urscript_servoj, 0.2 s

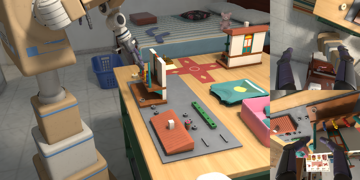R joints 109 8 -124 118 -74 -14 144, 391 -213 996, 36 -24 -90, 59 80 2, 26, tips 0 -22 146, 0 21 147. L joints 122 44 -111 114 -83 22 -113, 357 310 1109, 0 0 -100, 0 -100 0, 126, tips 0 75 146, 0 -74 147. Torso joints 597. Base. Camera -229 -1121 1457, 47 75 -47, 82 -56 -7
servoj([1.9089, 0.1386, -2.1694, 2.0601, -1.2867, -0.2392, 2.5120]) # right
rq_move(202) # right
set_thumb([0.000, -0.022, 0.146]) # right
set_index([0.000, 0.021, 0.147]) # right
servoj([2.1368, 0.7736, -1.9309, 1.9839, -1.4534, 0.3755, -1.9801]) # left
rq_move(0) # left
set_thumb([0.000, 0.075, 0.146]) # left
set_index([0.000, -0.074, 0.147]) # left
set_torso([0.597])
set_base([0.000, 0.000, 0.0000])

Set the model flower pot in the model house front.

servoj([1.9330, 0.1041, -2.1729, 2.0898, -1.2803, -0.2166, 2.5671]) # right
rq_move(203) # right
set_thumb([0.000, -0.021, 0.146]) # right
set_index([0.000, 0.022, 0.147]) # right
servoj([2.1359, 0.7732, -1.9313, 1.9828, -1.4528, 0.3748, -1.9807]) # left
